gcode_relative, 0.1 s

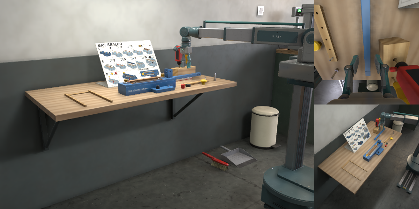R 342 -709 917, 0 1 -100, 3 -100 -1, 43. Base. Camera 1687 866 1227, -55 -79 -27, -82 58 -1

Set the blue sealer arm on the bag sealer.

G91 G1 X-0.2 Y0.0 Z-3.9
